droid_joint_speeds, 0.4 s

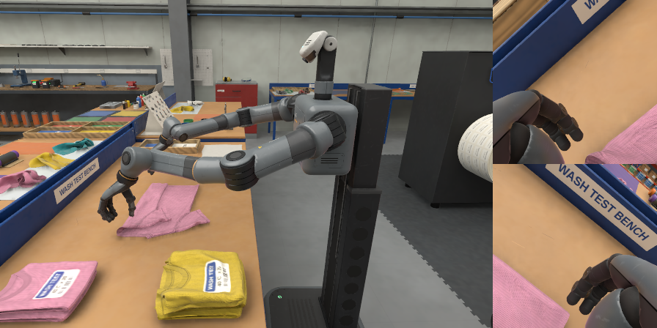R joints 61 47 -61 75 56 -62 43, 729 -212 87, -13 0 -99, 99 1 -12, 45, tips 17 16 124, 26 78 124, 6 78 125, -15 78 121. L joints 64 41 -62 68 57 -61 41, 746 187 87, -13 0 -99, -99 3 13, 45, tips 17 -16 123, 26 -78 125, 6 -78 125, -15 -77 121. Torso joints 650. Base. Camera 328 1097 606, 0 -94 -35, -100 0 1

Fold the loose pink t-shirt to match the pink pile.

[-0.33, 0.56, 0.17, 0.99, -0.23, 0.05, 0.23, 0.59, 0.000, 0.010, 0.000, 0.000, -0.007, 0.000, 0.000, -0.003, 0.000, 0.000, -0.005, 0.000, -0.36, 0.57, 0.15, 1.15, -0.39, -0.13, 0.57, 0.60, 0.000, -0.011, 0.000, 0.000, 0.008, 0.000, 0.000, 0.003, 0.000, 0.000, 0.000, 0.000, 0.000, 0.000, 0.000, 0.000]
